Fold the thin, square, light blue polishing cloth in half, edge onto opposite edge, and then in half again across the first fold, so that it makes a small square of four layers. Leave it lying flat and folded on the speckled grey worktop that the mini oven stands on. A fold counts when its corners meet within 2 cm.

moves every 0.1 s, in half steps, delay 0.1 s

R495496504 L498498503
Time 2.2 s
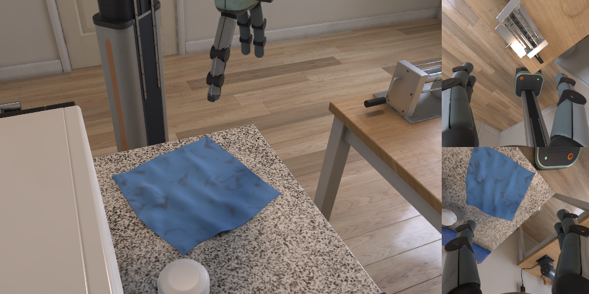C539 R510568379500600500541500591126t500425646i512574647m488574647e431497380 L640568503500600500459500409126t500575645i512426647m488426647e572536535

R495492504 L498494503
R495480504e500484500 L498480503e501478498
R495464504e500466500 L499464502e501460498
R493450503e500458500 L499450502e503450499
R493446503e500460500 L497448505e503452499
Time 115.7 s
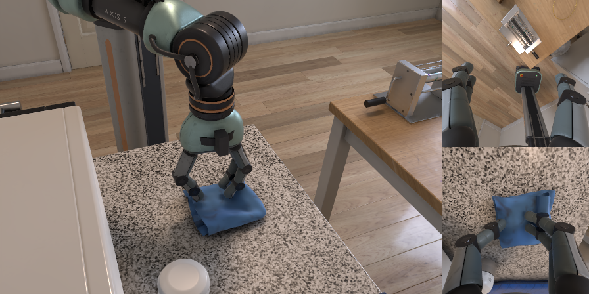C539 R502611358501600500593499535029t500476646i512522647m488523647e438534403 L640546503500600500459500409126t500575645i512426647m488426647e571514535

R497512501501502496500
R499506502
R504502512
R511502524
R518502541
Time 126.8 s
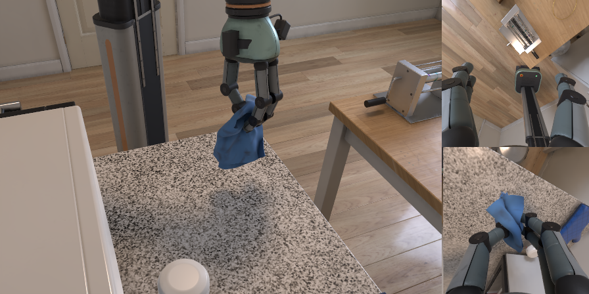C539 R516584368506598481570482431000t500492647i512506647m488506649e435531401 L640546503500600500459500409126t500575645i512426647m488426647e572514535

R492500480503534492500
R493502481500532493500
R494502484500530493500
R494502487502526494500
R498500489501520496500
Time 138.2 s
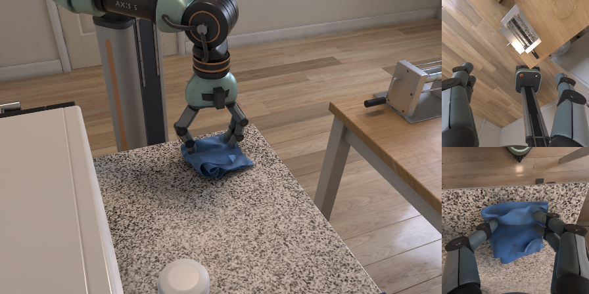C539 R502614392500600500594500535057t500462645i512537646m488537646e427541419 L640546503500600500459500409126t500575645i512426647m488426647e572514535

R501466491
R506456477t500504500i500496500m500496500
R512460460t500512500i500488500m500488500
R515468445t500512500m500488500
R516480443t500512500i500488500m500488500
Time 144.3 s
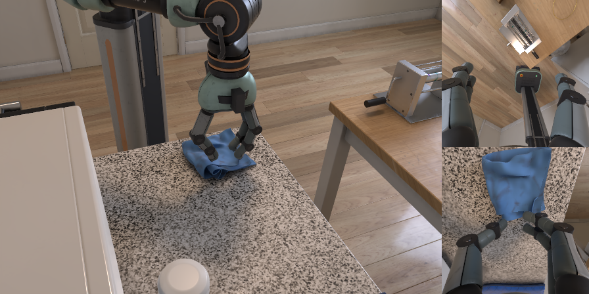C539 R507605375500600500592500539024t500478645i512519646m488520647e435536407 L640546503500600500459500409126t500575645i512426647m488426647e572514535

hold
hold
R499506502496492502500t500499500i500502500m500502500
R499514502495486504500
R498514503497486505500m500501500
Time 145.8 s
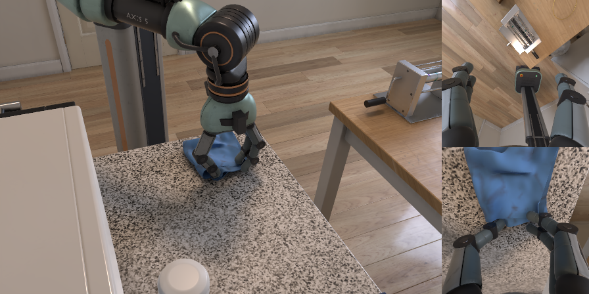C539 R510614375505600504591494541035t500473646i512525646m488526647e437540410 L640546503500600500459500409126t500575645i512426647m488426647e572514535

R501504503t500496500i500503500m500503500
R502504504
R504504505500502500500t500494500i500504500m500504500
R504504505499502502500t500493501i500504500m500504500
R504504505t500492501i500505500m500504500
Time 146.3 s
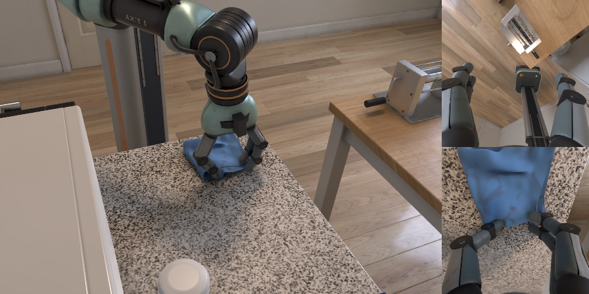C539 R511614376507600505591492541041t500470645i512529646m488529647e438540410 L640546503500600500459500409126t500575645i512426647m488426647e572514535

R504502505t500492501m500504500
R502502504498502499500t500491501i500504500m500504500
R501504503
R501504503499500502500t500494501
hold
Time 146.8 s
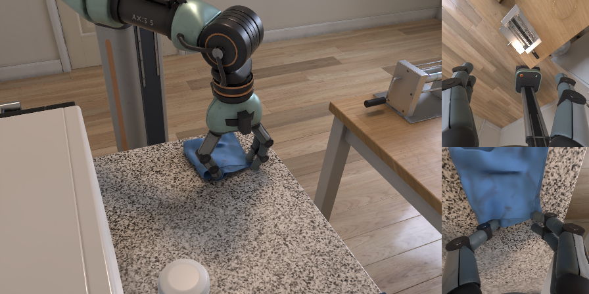C539 R512614376506600504591493540053t500463645i512534646m488534647e439541412 L640546504500600500459500409126t500575645i512426647m488426647e572514535

hold
hold
Rt500497501
R496496502
R496486502500500500500
R497470498499502502500t500499500
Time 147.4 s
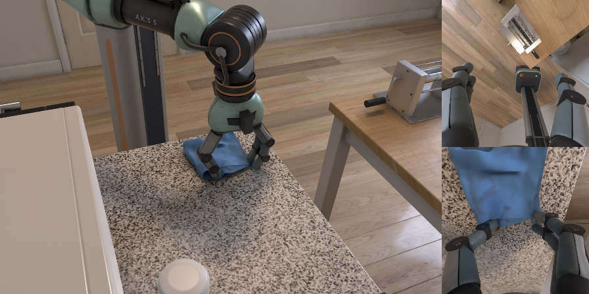C539 R512614376505600503591494540056t500461646i512535646m488535647e440542412 L640546503500600500459500409126t500575645i512426647m488426647e572514535

R497456493498504503500t500502499i500498500m500498500
R494454487497506505500t500508498i500495499m500495499
R492462480497506505500t500503500i500501500m500501500
R491476477497504505500m500502500
R490486479
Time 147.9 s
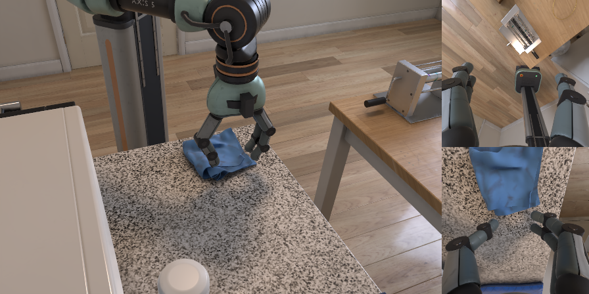C539 R511604372501600501593499536051t500464645i512533646m488533646e439537406 L640546503500600500459500409126t500575645i512426647m488426647e572514535

R493494488499502502500
hold
hold
hold
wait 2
R499498504
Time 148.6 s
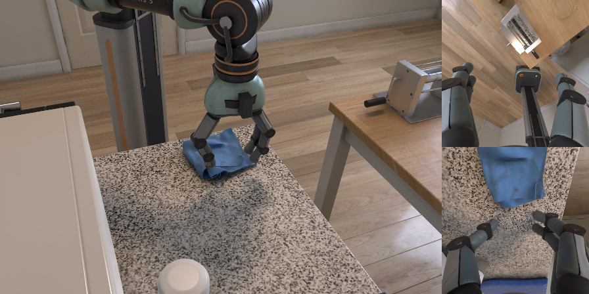C539 R510603370500600500594500535055t500463646i512535646m488535647e439537405 L640546503500600500459500409126t500575645i512426647m488426647e572514535

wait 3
R498500506t500509500i500492500m500492500
R496502509501498498500t500503499i500498500m500498500
R496504514502498497500t500513497i500491499m500490499
R494506516502498497500t500506500i500495500m500495500
R495508518502496497500t500504500
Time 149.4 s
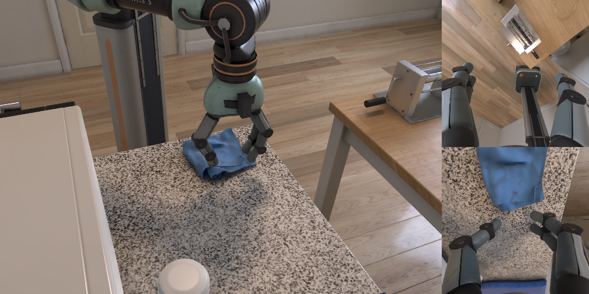C539 R510604372501600501593499536044t500469645i512531646m488530646e438537406 L640546503500600500459500409126t500575645i512426647m488426647e572514535

R496508517503496495500t500501501i500496500m500497500
R497510512503496495500t500507498i500494499m500494499
R497510508503496495500t500517495i500488497m500487497
R497510508t500502500i500499500m500498500
R497510505501498498500t500495502m500503501
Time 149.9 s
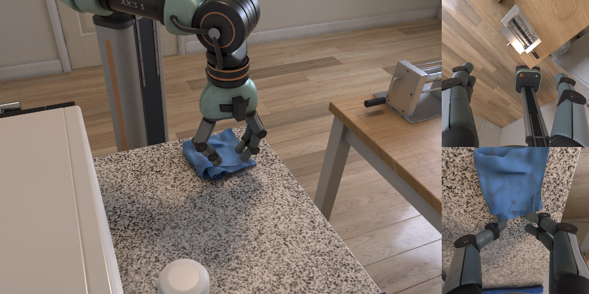C539 R509607375505600504592494539023t500480643i512521645m488521645e435537407 L640546503500600500459500409126t500575645i512426647m488426647e572514535

R498514503i500505502
R501516503499500502500t500493501i500504501m500505501
R504516505
R507516504498502499500t500496500i500504500m500504500
R507514504498504499500i500503500
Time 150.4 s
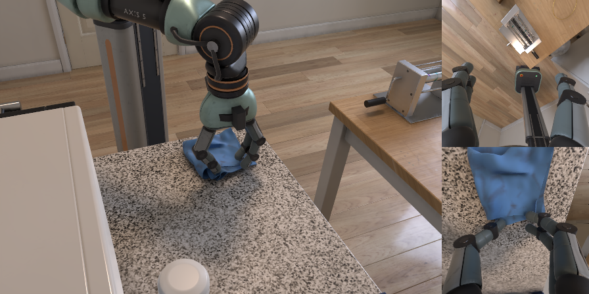C539 R510612375505600504592494540034t500474645i512525646m488525647e437540410 L640546503500600500459500409126t500575645i512426647m488426647e572514535

R505510503m500502500
R502508504
Rt500497500i500502500m500502500
R501506503499502502500t500497501
R502506504t500494501i500504500m500504500
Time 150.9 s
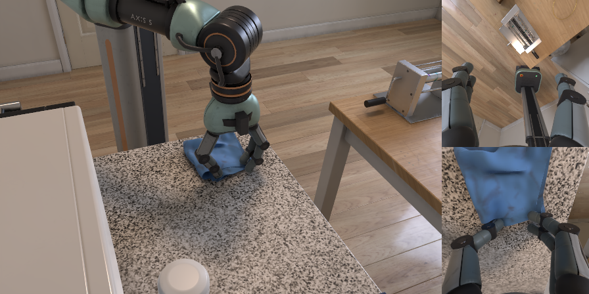C539 R511614376505600503592494538038t500472645i512527646m488527647e439541411 L640546504500600500459500409126t500575645i512426647m488426647e572514535

R504504505t500494501i500504500
R504504505t500492501i500505500m500504500
R502506504500500500500t500492501i500504500m500504500
R502506504t500491501i500505500m500505500
R502506504500502500500t500491501
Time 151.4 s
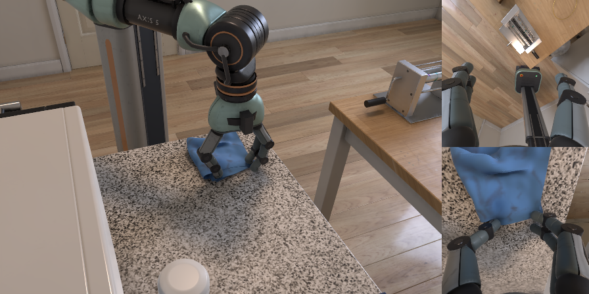C539 R513614376503600502593496538050t500465645i512533646m488533647e442543413 L640546504500600500459500409126t500575645i512426647m488426647e572514535

R501506503t500491501i500505500m500504500
R498506503500500500500t500491501m500503500
R498506503
hold
Rt500496500
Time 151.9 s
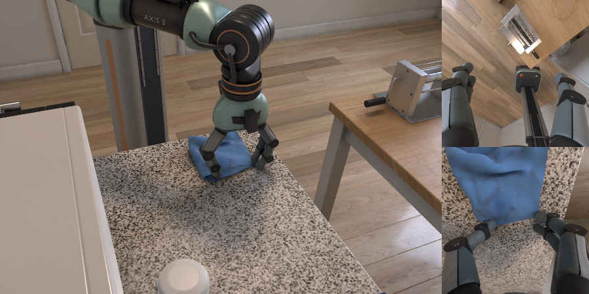C539 R514614377502600501593498537062t500458646i512537646m488537646e443543414 L640546504500600500459500409126t500575645i512426647m488426647e572514535

Rt500501500i500498500m500498500
Rt500507500i500495500m500495500
R496504502500502500500t500509499i500493499m500493499
R496502502497502505500t500506500i500497500m500497500
R499498504493502510500t500499500i500504500m500504500
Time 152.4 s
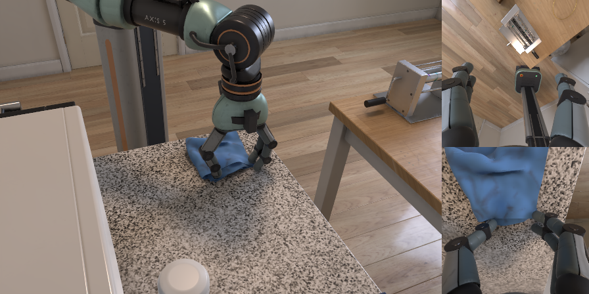C539 R513614377501600500593499537053t500463645i512533646m488532646e443544414 L640546503500600500459500409126t500575645i512426647m488426647e572514535

R497494505492504512500t500494501i500509501m500510501
R494492506493506510500t500496500i500506500m500506500
R492494504496508507500t500493500i500511500m500509500
R491498503499510502500t500497500i500507500m500504500
R489500502502512497500t500493500i500509500m500507500
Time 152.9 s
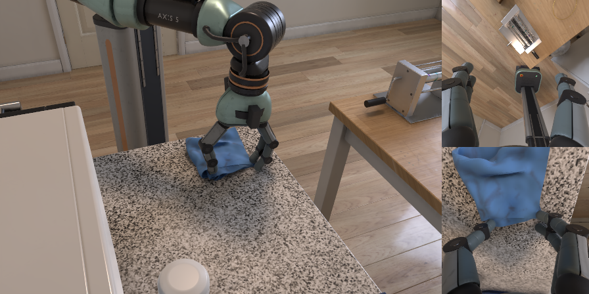C539 R512614377492600496594509532067t500457645i512542646m488542647e446546417 L640546503500600500459500409126t500575645i512426647m488426647e572514535

R489502502504510493500i500506500
R492504502505506489500i500505500
R496504502506504484500i500504500
hold
hold
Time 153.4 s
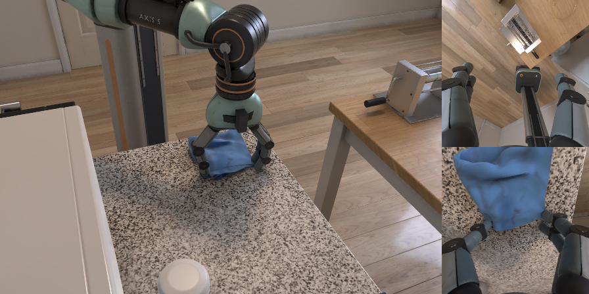C539 R510615377501600500597499525078t500452645i512549646m488547647e441543414 L640546503500600500459500409126t500575645i512426647m488426647e572514535

R501496503496502509500i500501500
R499492504493506517500t500498500i500499500m500502500
R499490509493516517500
R494492513496524514500t500497500i500500501m500503500
R492496512498526503500
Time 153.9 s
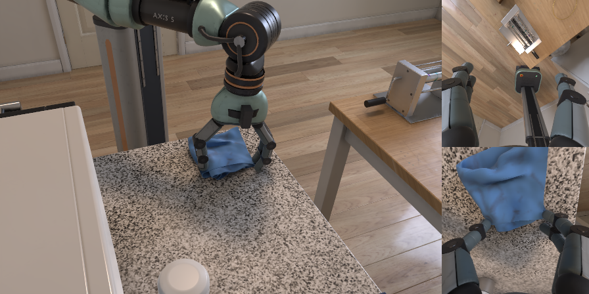C539 R510613379489599497598511514082t500450645i512550646m488548647e445546417 L640546503500600500459500409126t500575645i512426647m488426647e572514535

R491502511501522491500t500501500i500499500m500501500
R488508507504514483500t500501500m500499500
R489508502503508481500t500499500i500500499m500501500
R496504502502502487500t500499500i500501500
R502500501m500501500
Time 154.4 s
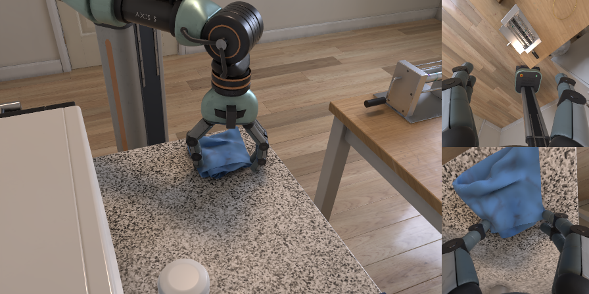C539 R508615380500600500600500502083t500449645i512550646m488549647e438543415 L640546503500600500459500409126t500575645i512426647m488426647e571514535

R503490502
R501480503500498500500
R498468499500490500500
R496460495500480500500
R492458487500474500500
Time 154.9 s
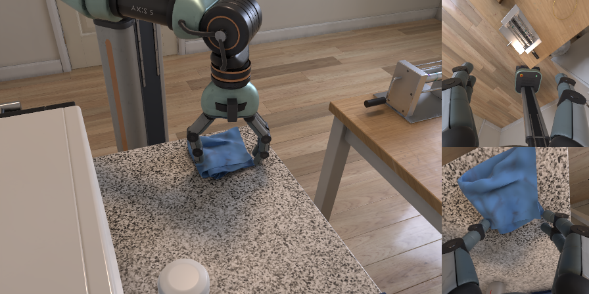C539 R509609379501600500599499510084t500449645i512551646m488550647e436540412 L640546503500600500459500409126t500575645i512426647m488426647e572514535

R491462482499470502500
R491472477501474503500
R491480474502478501500
R492486476500482500500
R492490483500488500500
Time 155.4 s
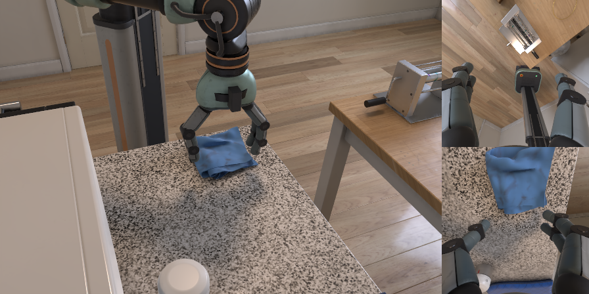C539 R507603373500600500595500531084t500449645i512551646m488550647e434535406 L640546503500600500459500409126t500575645i512426647m488426647e572514535

R494494491500494500500
hold
hold
hold
R499498512499508502500t500509500i500491500m500492500
R497498522498516503500t500504500i500497500m500497500
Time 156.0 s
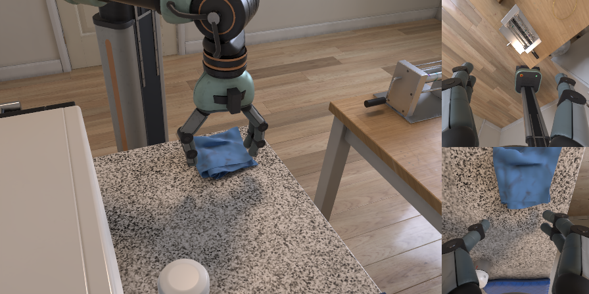C539 R506602371500600500594500535084t500449645i512551646m488550647e434533404 L640546503500600500459500409126t500575645i512426647m488426647e572514535

R494498530499522504500t500513500i500490500m500490500
R494498534499528504500t500501500i500495500m500495500
R496500535499530504500i500495500m500495500
R497502534501532506500t500501500i500497500
R496502531501532506500t500510499i500494499m500494499
